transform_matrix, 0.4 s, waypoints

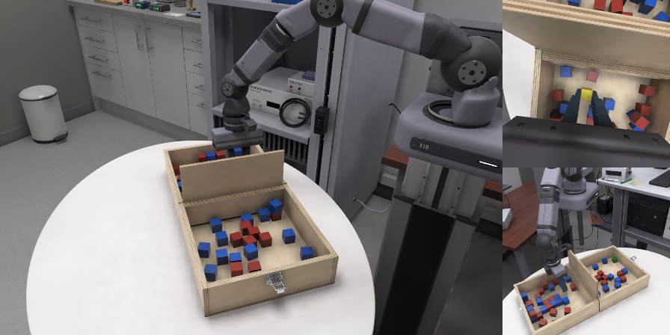R 204 -460 44, 8 12 -99, 81 -59 0, 24. Camera 932 105 665, -69 -50 -52, -59 81 0
matrix: 0.583 0.808 0.081 0.204 0.800 -0.589 0.115 -0.460 0.141 -0.002 -0.990 0.044; gripper: 0.024

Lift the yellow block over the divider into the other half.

matrix: 0.583 0.808 0.082 0.204 0.800 -0.589 0.113 -0.460 0.139 0.000 -0.990 0.027; gripper: 0.009
